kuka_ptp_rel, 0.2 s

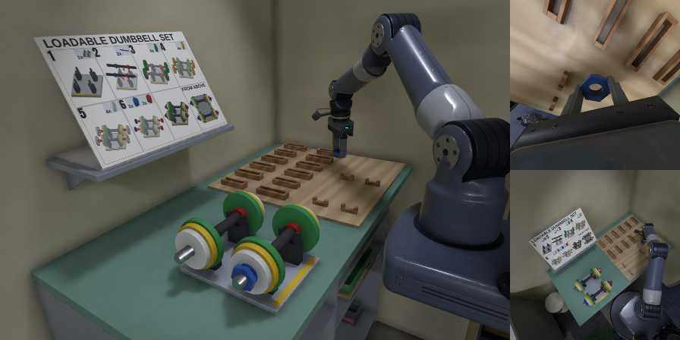R joints 44 62 55 -3 62 -89, 475 -430 90, -1 -4 -100, 72 -69 2, 46. Torso joints 550. Base. Camera 25 748 517, 53 -76 -37, -83 -56 -3

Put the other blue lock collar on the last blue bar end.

PTP_REL {A1 -2.36, A2 -4.51, A3 5.82, A4 -1.95, A5 -2.41, A6 -3.87}
GRIP(36.6)
